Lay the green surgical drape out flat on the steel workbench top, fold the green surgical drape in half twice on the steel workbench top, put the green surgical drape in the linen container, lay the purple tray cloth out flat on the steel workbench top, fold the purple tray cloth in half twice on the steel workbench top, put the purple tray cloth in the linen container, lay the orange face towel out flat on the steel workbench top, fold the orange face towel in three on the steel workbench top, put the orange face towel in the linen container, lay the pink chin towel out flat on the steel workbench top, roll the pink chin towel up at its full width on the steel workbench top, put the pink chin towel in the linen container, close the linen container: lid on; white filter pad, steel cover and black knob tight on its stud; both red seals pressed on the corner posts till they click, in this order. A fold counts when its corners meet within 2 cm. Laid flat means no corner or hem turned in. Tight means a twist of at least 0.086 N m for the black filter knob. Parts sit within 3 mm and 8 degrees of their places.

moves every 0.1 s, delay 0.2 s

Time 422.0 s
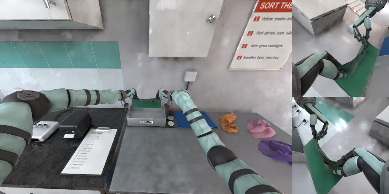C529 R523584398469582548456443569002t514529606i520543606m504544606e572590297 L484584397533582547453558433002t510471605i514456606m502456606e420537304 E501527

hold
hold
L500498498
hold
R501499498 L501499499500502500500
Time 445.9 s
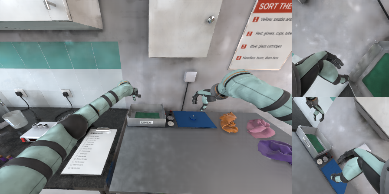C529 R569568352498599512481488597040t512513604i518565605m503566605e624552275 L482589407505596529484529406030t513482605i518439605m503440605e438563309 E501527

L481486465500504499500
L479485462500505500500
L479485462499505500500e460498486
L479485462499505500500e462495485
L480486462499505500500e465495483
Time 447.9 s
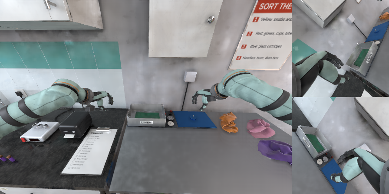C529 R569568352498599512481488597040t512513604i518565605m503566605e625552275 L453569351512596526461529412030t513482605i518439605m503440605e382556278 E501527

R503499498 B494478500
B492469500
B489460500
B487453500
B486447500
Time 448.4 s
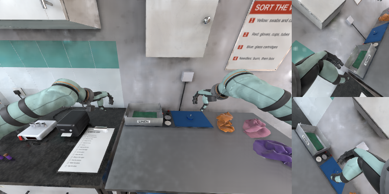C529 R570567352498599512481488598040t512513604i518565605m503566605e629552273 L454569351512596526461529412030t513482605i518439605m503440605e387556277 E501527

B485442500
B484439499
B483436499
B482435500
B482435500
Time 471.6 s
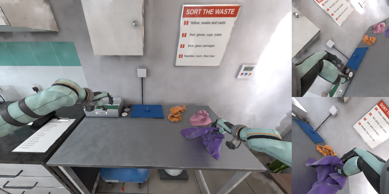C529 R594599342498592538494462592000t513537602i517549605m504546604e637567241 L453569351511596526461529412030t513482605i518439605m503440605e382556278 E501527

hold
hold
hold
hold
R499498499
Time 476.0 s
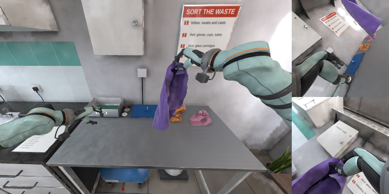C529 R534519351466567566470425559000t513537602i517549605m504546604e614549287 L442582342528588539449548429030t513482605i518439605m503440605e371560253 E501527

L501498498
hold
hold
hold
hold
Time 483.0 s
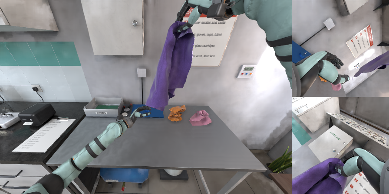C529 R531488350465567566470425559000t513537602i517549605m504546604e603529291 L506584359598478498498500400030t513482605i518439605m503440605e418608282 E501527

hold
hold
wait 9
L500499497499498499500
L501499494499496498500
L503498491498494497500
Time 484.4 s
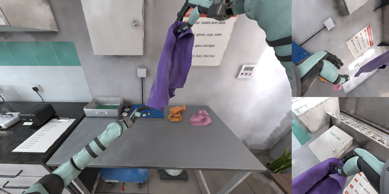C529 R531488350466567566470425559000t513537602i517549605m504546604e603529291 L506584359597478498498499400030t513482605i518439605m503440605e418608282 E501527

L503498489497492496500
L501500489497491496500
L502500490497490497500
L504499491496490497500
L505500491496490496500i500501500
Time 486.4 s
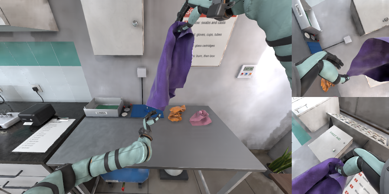C529 R531488350466567566470425559000t513537602i517549605m504546604e603529291 L518583353575463555549475416028t513481605i518440605m503441605e430605289 E501527

L509492507
L509491508
L509491508
L507493506
L504495504
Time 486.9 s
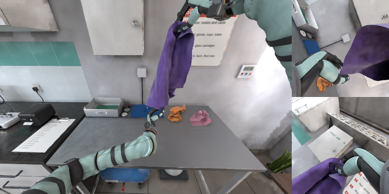C529 R531488350466567566470425559000t513537602i517549605m504546604e603529291 L524579357575463555549475416028t513481605i518440605m503441605e435602293 E501527

L502496501
hold
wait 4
L498498499
hold
hold
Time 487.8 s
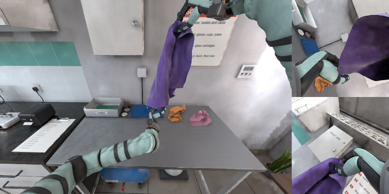C529 R531488350465566566470425559000t513537602i517549605m504546604e603529291 L525578359575464555549475416028t513481605i518440605m503441605e437601294 E501527

hold
Lt500495500i500505500m500504500
hold
Lt500499500i500501500m500500501
Lt500494499i500503500m500501500
Lt500498500m500502500
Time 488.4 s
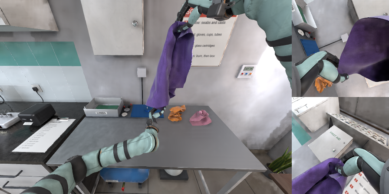C529 R531488350465566566470425559000t513537602i517549605m504546604e603529291 L525578359575464555549475416021t513477605i517444605m503444605e437601294 E501527

Lt500496500i500505500m500506500
Lt500497500i500505500
Lt500499500i500501500m500501500
Lt500493498i500505499m500502499
Lt500499500i500501500m500502500
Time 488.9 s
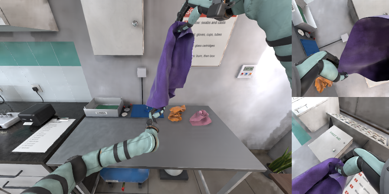C529 R531488350465566566470425559000t513537602i517549605m504546604e603529291 L525578359575464555549475416011t513472604i518449605m503448605e437601294 E501527

Lt500497500i500505500m500505500
Lt500499501
Lt500497501i500505500m500505500
Lt500496500i500505500m500505500
Lt500495500i500505500m500505500
Lt500495500i500505499m500505500
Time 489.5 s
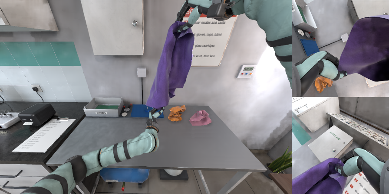C529 R531488350465566566470425559000t513537602i517549605m504546604e603529291 L525578359575464555549475416001t513468605i518455606m503454605e437601294 E501527

Lt500495500i500506498m500505500
Lt500493499m500506499
Lt500492498m500503499
Lt501485495i499509497m500505497
Lt502479491i498514494m501507495
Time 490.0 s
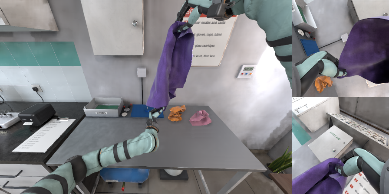C529 R531488350465566566470425559000t513537602i517549605m504546604e603529291 L525578359575464555549475416000t513467606i518457606m503458606e437601294 E501527

Lt502478491
Li498514494
hold
hold
Li500515494m500506497
hold
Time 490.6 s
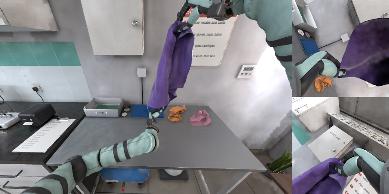C529 R531488350465566566470425559000t513537602i517549605m504546604e603529291 L525578359575464555549475416000t512465605i516457606m504459605e437601294 E501527

hold
hold
Lt502478491m501506497
hold
hold
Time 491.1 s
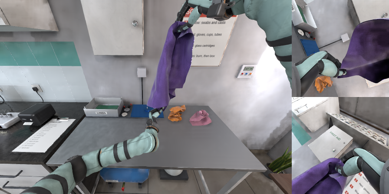C529 R531488350465566566470425559000t513537602i517549605m504546604e603529291 L525578359575464555549475416000t513466605i519458605m503460605e437601294 E501527

R503499498 L497499499501502501500m501506497
R507501498499500500500 L495498499502505502500
R513503498498501500500 L493497500503509504500
R517505499497501500500 L491497500503513506500
R519507499496501500500 L490497500504514506500t501478491
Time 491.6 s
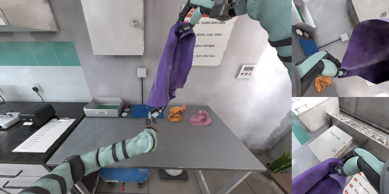C529 R534489350466567566470426560000t513537602i517549605m504546604e606529290 L524578359579464550545478413000t513466605i519458606m502461605e432599294 E501527

R519508498496501500500 L489496501504514506500
R519509498497500500500 L489495501504515506500
R518510499497500500500 L490495500505515506500
R517511499496501500500 L490495500505515507500i497515493
R517511499496501500500 L490494501504515507500
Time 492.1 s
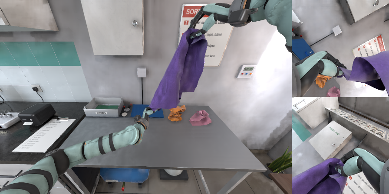C529 R544493350466571562471429565000t513537602i517549605m504546604e612532285 L519577359592471527525488404000t513465605i519457606m502461605e420592295 E501527

R516512500497501500500 L490493501504514506500m502506497
R516512500497501500500 L490493500504514506500
R516512499496501500500 L490494500505514507500
R515514499496500501500 L490493500506512508500
R516515500495499502500 L489491499507509510500
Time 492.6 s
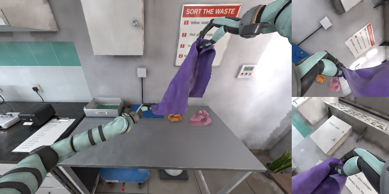C529 R554502351467575558473434570000t513537602i517549605m504546604e619537279 L514575359598483496496498400000t512463605i517455606m503460606e412588294 E501527

R517516500494498503500 L490488498508507512500
R516518500494498504500e508515493 L490485498509505512500
R516520501494498504500 L490484498509505512500
R516521501494498504500 L490482497509505513500
R515522501494498504500 L490480497509505513500
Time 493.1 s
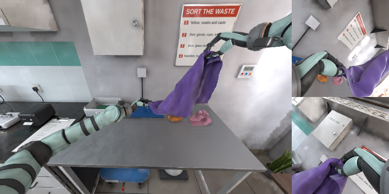C529 R563512351461578549474440576000t513537602i517549605m504546604e625544274 L508570359598505481480509402000t512463605i517455606m503460606e406577296 E501527

R514523501494498504500 L490478497509506512500
R514524500494498504500 L490478497509506512500
R512524500494498504500 L491478497510505512500
R509524500494498504500 L492478497510505512500
R506523500494498504500 L492478497509505513500
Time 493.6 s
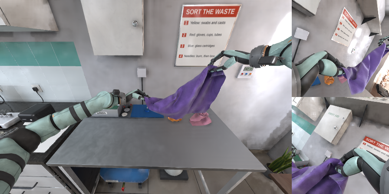C529 R572526352453579538476447581000t513537602i517549605m504546604e629552268 L503561358591532475467520408000t512463605i517456606m503460606e403562297 E501527

R503523500494498505500 L493479497509505513500
R501524500494499505500 L494480496510501511500
R499524500494500506500 L493480496511497510500
R497524499494500507500 L493479496511496510500
R496524499494500507500 L493479496512496511500
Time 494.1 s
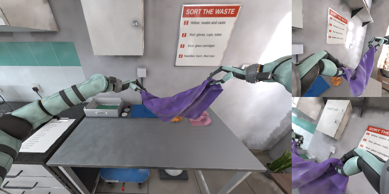C529 R574540353444578528478454586000t513537602i517549605m504546604e630559265 L499551357580556478457527414000t512463605i517456606m503460606e402548297 E501527

R495524500494500507500 L494480495512495511500
R494524500494499507500 L495480495511495510500
R493525500494499507500 L495479495511496510500
R493525500494500507500 L496480495512496510500
R491524500495500507500 L497480495512495510500
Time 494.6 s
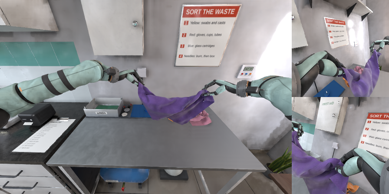C529 R572553353434573519483461590000t513537602i517548605m504546604e630566264 L496541356569572497458536417000t512463605i517456606m503460606e400536294 E501527

R490523499495500507500 L496480495512495510500
R490522499494500507500 L497481494511495511500e503478493
R489522499494500507500e494519502 L498481495511494510500e505479493
R486522499493501509500 L498482495510493510500
R482523499492503512500 L498484495509492510500
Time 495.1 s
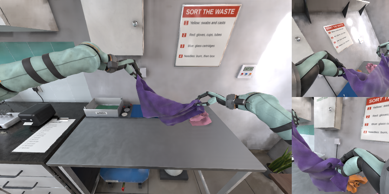C529 R566569353424564511488470595000t513537602i517548605m504546604e628578263 L493531355551583522457547423000t512463605i517456606m503460606e401522289 E501527

R478520500493503512500 L499482495509491509500
R474520500493503512500 L499483495509490509500
R470519499492503512500 L499483496510490509500
R469518499493503511500 L500484496509491509500
R475514500494502509500 L500487496507493507500
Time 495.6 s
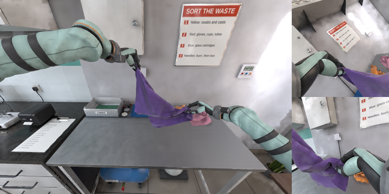C529 R556580353413549507497481598000t513537602i517548605m504546604e624586263 L492522353532585542461552424000t512463605i517456606m503460606e404514286 E501527

R483509499496501506500 L499491497505495505500
R490504499498501503500 L499495498
hold
hold
hold
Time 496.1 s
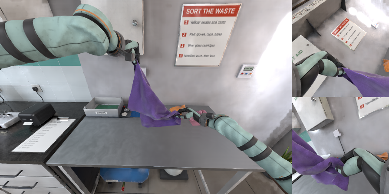C529 R544587353407536506502491600000t513537602i517548605m504546604e620592265 L492517353517582554463556426000t512463605i517456606m503460606e408509286 E501527

hold
hold
L499498499
hold
hold
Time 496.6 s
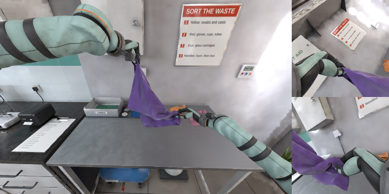C529 R544587353407536506503491600000t513537602i517548605m504546604e620592265 L492517353517582554463556426000t512463605i517456606m503460606e408509286 E501527

hold
hold
hold
hold
hold
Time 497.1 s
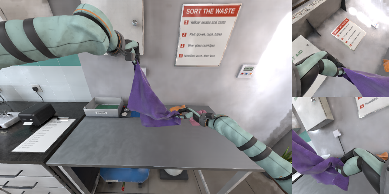C529 R544587353407536506503491600000t513537602i517548605m504546604e620592265 L492516353517582554463556426000t512463605i517456606m503460606e408509286 E501527

hold
hold
hold
hold
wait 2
R494500499
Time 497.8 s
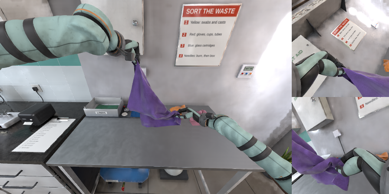C529 R544587353407536506503491600000t513537602i517548605m504546604e620592265 L492516353517582554463556426000t512463605i517456606m503460606e408509286 E501527

R488503499
R485504499t501506498i500493498m500499500
R485503499t500497501i501499500m500503501
R491501499t499486502i501508500m500511501
R497500499t499484502i501509500m500512501
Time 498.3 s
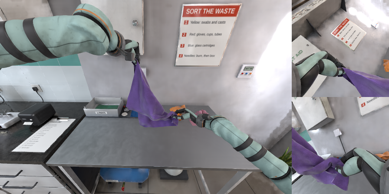C529 R540589354407536506502491600000t513537603i517548605m504546604e618594267 L492516353517582554463556426000t512463605i517456606m503460606e408509286 E501527

Rt500486501i500509500m500508500
Rt500494500i500504500m500503500
hold
Rt500498500i500502500m500502500
R501498499t500494500i500506500m500507500
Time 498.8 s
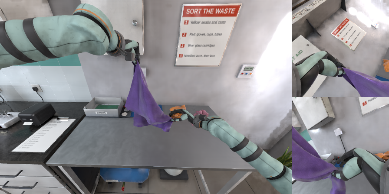C529 R538589354407536506503491600023t513521604i518557605m504557605e617594267 L492516353517582554463556426000t512463605i517456606m503460606e408509286 E501527

R504498498t500497500i500503500m500503500
R517495494498500500500
R530491490497500500500t500501500i500498500m500498500
R531489489497500500500t500505499i500499500m500499500
R525491491t500501500
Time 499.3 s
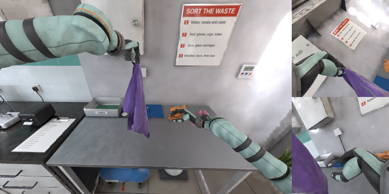C529 R544588352407536505503493600030t513518604i518561605m504561605e622591263 L492516353517582554463556426000t512463605i517456606m503460606e408509285 E501527

R514494495t500503500i500499500
R503497498t501508499i500495500m500498500
Rt500499501i500500501m500500501
hold
hold
